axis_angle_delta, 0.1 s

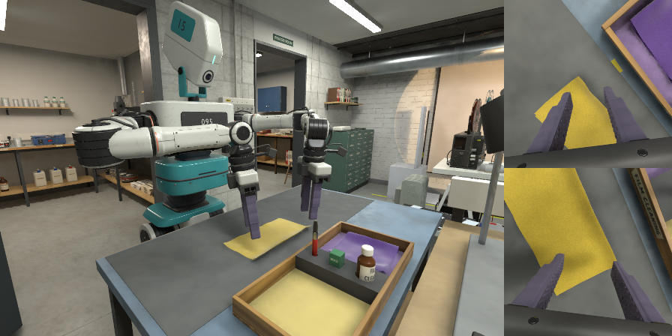R 462 -91 70, 10 9 -99, 83 -56 3, 70. L 516 111 72, -7 2 -100, 84 -53 -7, 47. Base. Camera 892 -532 364, -68 70 -20, 72 70 -1

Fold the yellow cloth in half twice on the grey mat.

right position: -1.2 0.9 -0.1; rotation: 0.11 -0.29 -0.95 8.9
left position: -0.3 -0.7 -0.2; rotation: -0.07 -0.11 -0.99 8.1
base: 0.0 0.0 0.0
